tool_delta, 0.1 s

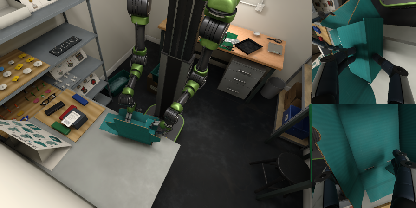R -109 1132 691, 3 96 -28, -43 -24 -87, 126, tips 0 -76 145, 12 74 147, -12 74 147. L 58 1094 586, -62 77 19, 65 63 -43, 39, tips 0 29 146, 12 -27 147, -12 -28 147. Base. Camera 1979, 5 80 60, 100 -6 0

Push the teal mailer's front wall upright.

R496482527505500501500t500501500i500500500m500500500 L501501502500500500498t500501500i500503499m500500500 B500500500
